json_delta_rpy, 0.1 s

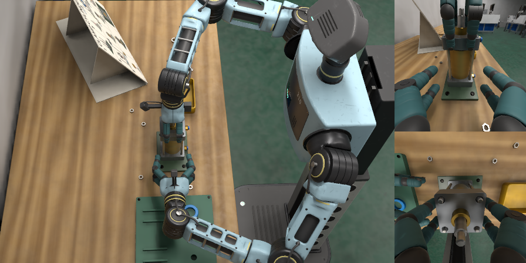R 457 -27 147, 0 0 -100, -1 -100 0, 69, tips 19 -42 131, 19 43 131, -19 43 131, -19 -42 131. L 458 66 96, 0 -97 -24, -100 0 1, 76, tips 19 46 131, 19 -46 132, -19 -46 132, -19 46 131. Base. Camera 497 816 1447, -7 -54 -84, -100 6 5

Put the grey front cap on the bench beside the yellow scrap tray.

{"right": {"position": {"x": -0.9, "y": -0.2, "z": 14.6}, "grip": 0.49}, "left": {"position": {"x": -0.5, "y": -18.3, "z": 0.8}}}
